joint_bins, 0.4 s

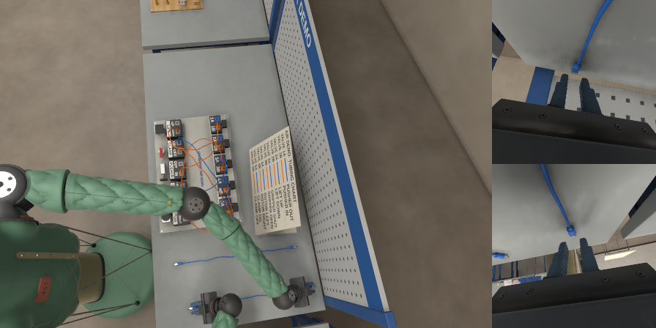R joints 67 46 -97 106 106 -95 59, 535 -206 888, -71 -1 -70, 1 -100 0, 21. L joints 76 -5 -108 49 39 -52 -97, 1034 -203 887, 71 1 -70, -1 100 1, 21. Torso joints 824. Base. Camera 686 -69 2295, 10 31 -95, 99 -15 6

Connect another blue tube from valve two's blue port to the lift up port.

124 127 127 124 124 131 124 49 124 127 128 123 126 133 129 49 128 128 128 128
